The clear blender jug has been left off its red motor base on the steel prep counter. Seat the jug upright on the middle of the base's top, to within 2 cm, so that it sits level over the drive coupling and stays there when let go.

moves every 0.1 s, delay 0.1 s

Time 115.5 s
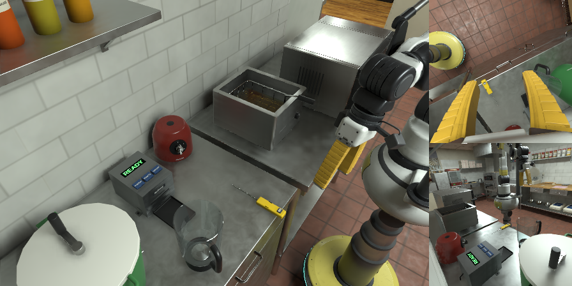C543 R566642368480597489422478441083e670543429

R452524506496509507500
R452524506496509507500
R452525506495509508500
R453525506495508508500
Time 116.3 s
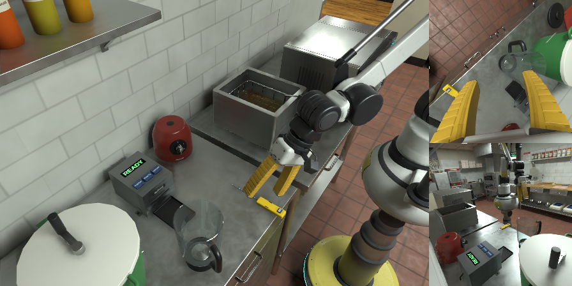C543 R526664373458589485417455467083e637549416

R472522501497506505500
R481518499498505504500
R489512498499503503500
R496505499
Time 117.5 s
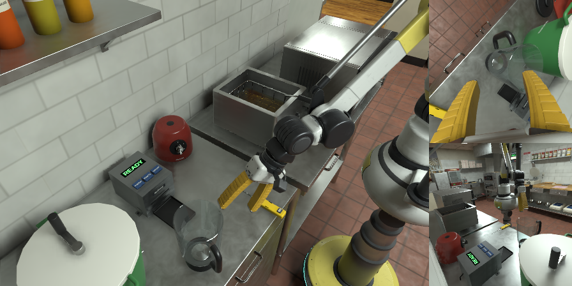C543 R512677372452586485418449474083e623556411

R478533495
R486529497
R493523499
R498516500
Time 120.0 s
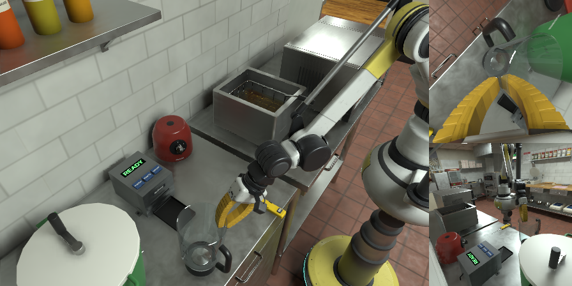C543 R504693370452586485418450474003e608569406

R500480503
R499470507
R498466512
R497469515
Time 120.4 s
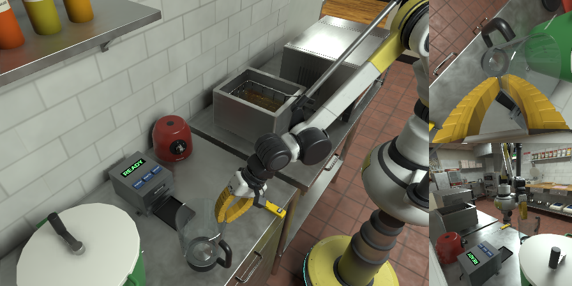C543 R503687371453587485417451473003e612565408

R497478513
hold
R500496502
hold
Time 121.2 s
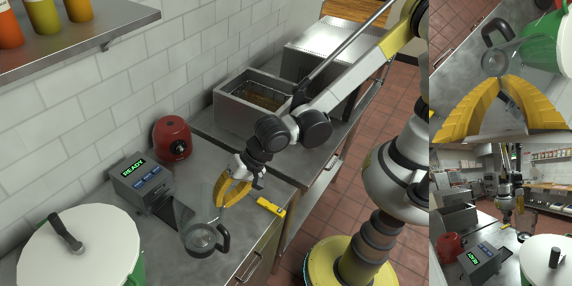C543 R502678376452587485417450474003e616561412

R500475507499503502500
R499463510499504502500
R497455514499504502500
R495452521499506502500
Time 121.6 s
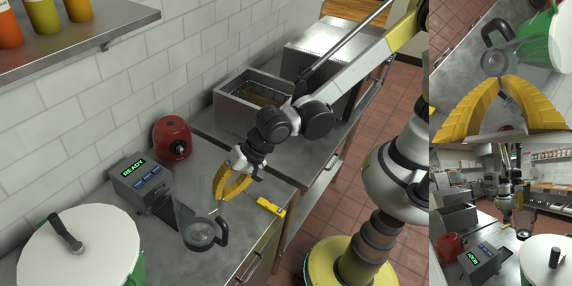C543 R502670379452586486417450476003e621558414

R493452529499508501500
R491459538499510501500
R488467545499512502500
R486479551500513502500
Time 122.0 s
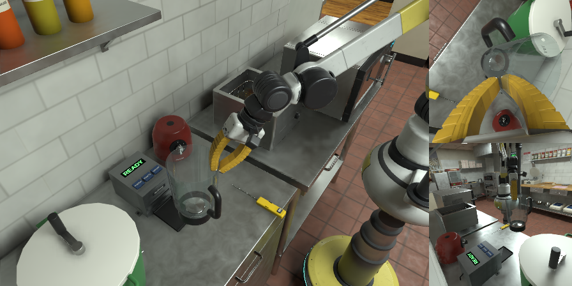C543 R499651390451587491414451486003e628553419

R485487555500515501500
R484493556500516501500
R483497556499517501500
R483498555500518501500
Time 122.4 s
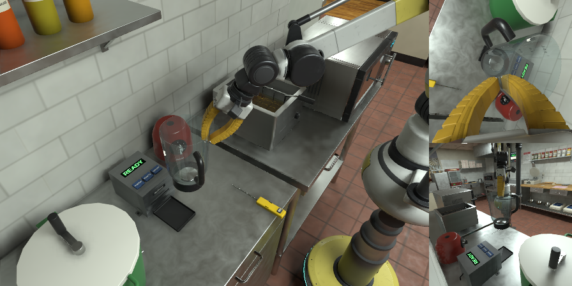C543 R493646411451587501413451503003e628553423

R483498554500518501500
R482498554500518502500
R482497554500517502500
R482497554501516501500
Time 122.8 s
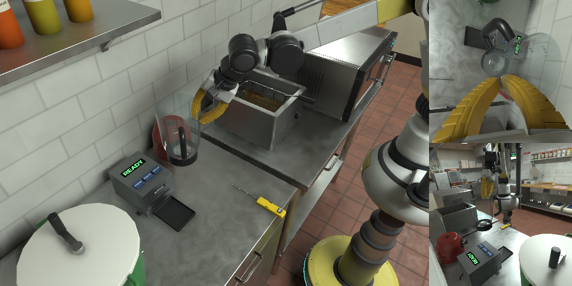C543 R485646437455588515417452529003e619557429

R481498554501515501500
R480498554500514502500
R481498554500512502500
R483498552501510502500
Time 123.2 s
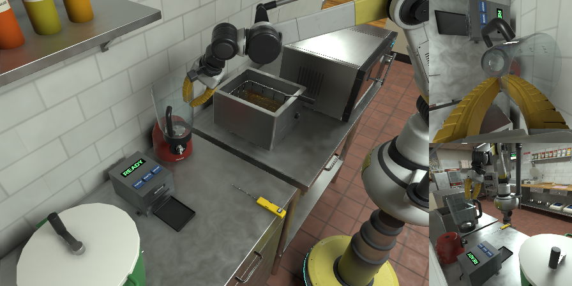C543 R478646457459588523423453544003e612562433

R485499547501508502500
R487503540501506502500
R490506532501504502500
R493510521502503502500
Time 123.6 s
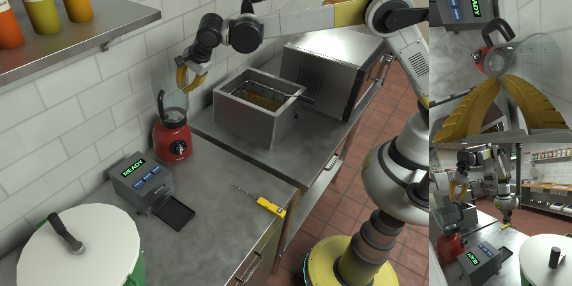C543 R472646477463589528429454553003e604570440

R496510511
R499506503501501502500
hold
hold
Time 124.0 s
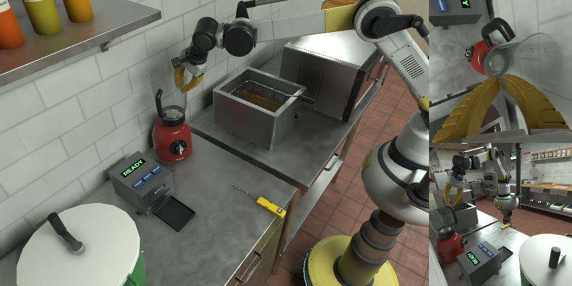C543 R470651483464588530431453555003e601574442

hold
hold
hold
R501498499502500502500
R501497499
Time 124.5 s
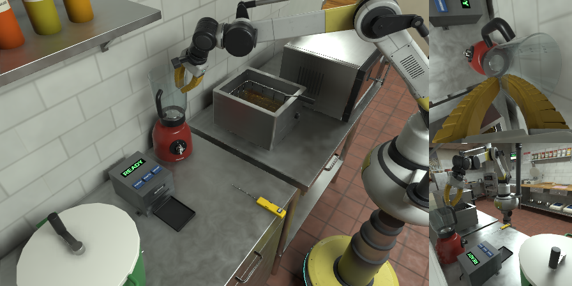C543 R470651483464588530431453555003e601574442

hold
hold
hold
hold
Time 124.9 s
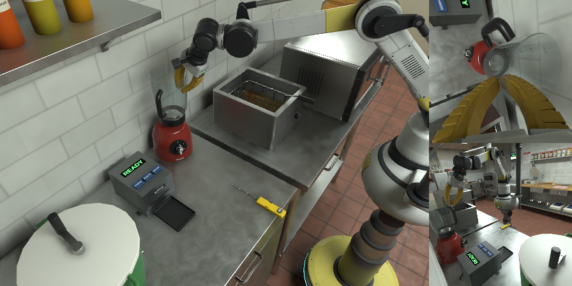C543 R470651483463588531431452554003e601573442

R500498499
R498500498
R497501497
R496501497
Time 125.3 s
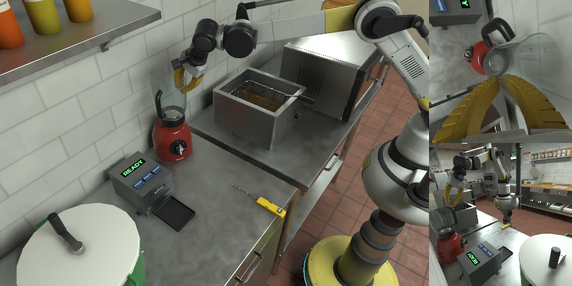C543 R469651482463588531431452554003e601574442

R497501498
R498502499
R498503499
R499503498
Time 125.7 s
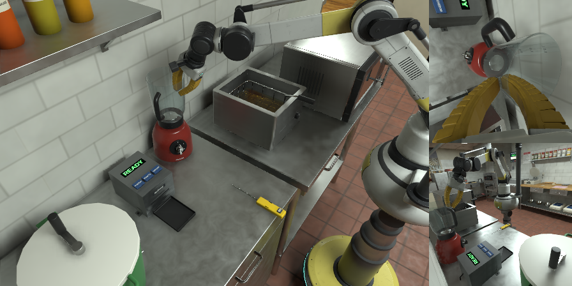C543 R468654482463588531431452554003e599576441

R500503499
R501503500
R501503500
R501503500
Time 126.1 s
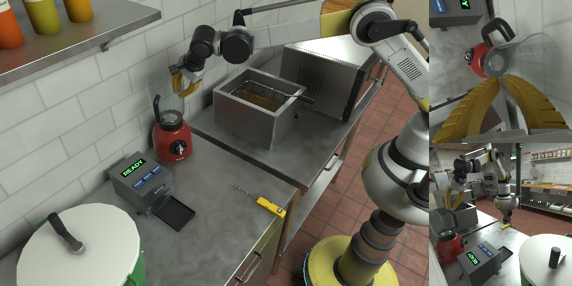C543 R468656482463588531431452554003e598576441

R501497500
R500497500
hold
hold
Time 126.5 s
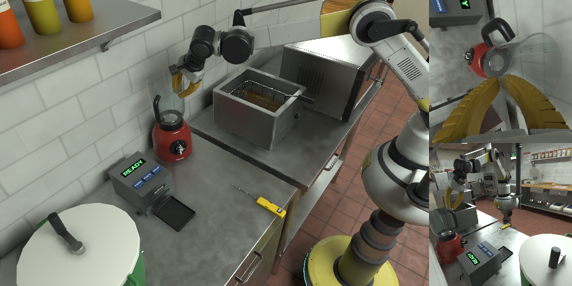C543 R467656482463588531431452554003e598576441

hold
hold
R500500500500500500540
R501500500500500500540
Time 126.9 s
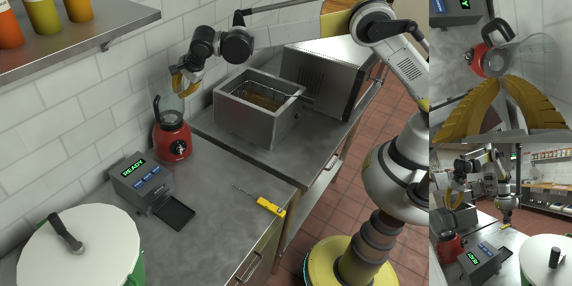C543 R468656482463588531431452554003e598576441

R500500500500500500540
R500500500501500501540
R500500500501500501540
R501500500500500501540
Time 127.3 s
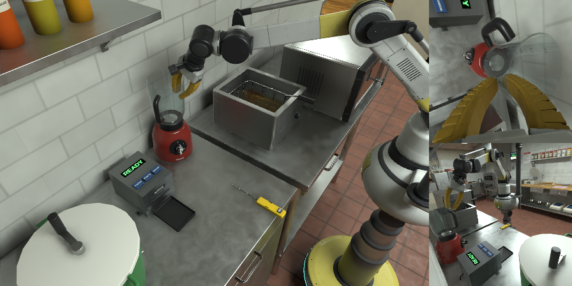C543 R468656482464588530431453554021e598577442

R500500500500500500537
hold
hold
hold
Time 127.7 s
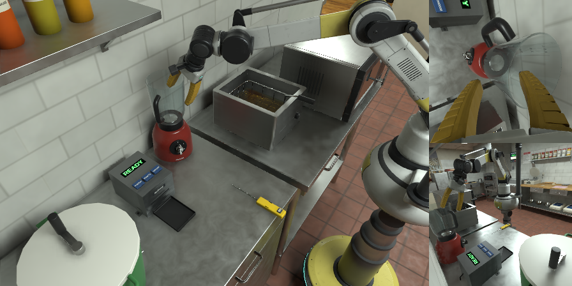C543 R468656482464588530431453554072e598577441

R501497500
R504489497
R508479493
R514471489
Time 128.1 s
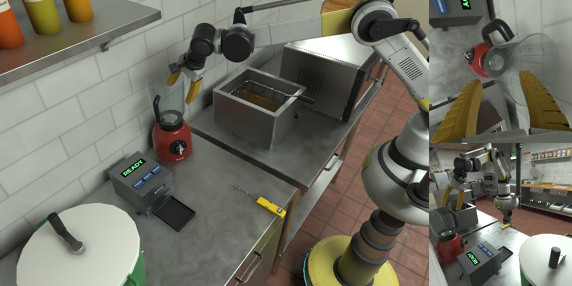C543 R469653481464588530431453554072e599576441

R518466486
R522467483
R524468480
R528472477
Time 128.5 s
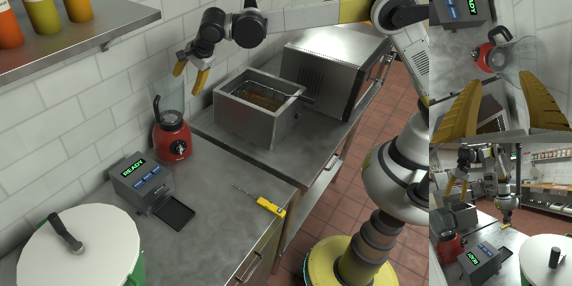C543 R476640475463588530431452554072e607567438

R529478476
R527485478
R522491482
R513497490
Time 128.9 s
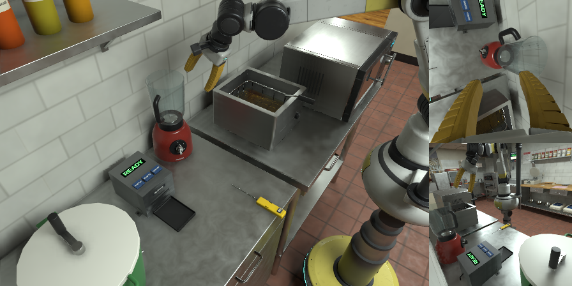C543 R487631465463588531431452554072e619557434

hold
hold
R499500501
hold
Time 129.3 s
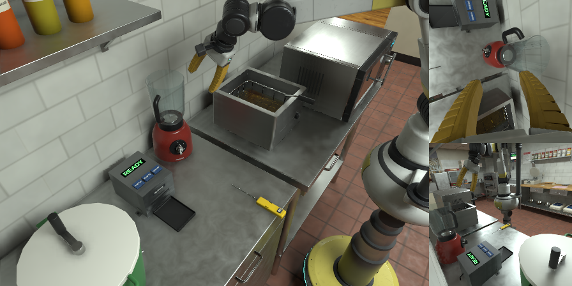C543 R489631464463588531431452554072e622556433

hold
hold
hold
hold
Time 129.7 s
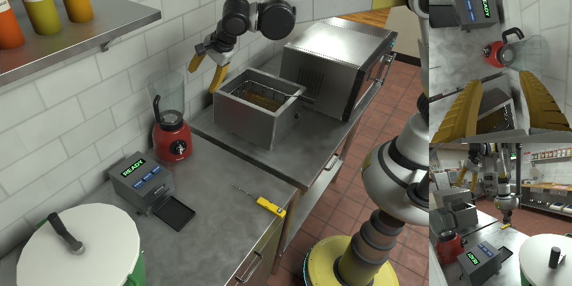C543 R489631464464588531431453554072e622556433

hold
hold
hold
hold
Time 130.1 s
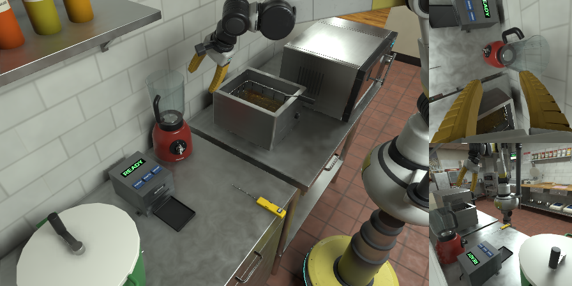C543 R489631464464588531431453554072e622556433

hold
hold
hold
hold
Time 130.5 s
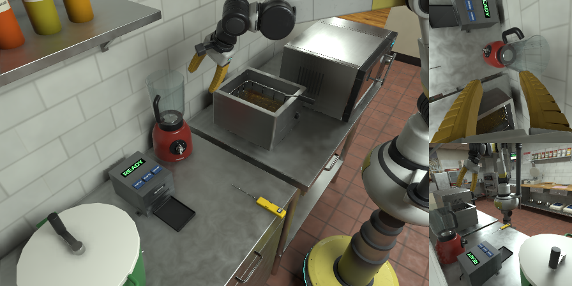C543 R489631464464588531431453554072e622556433

done
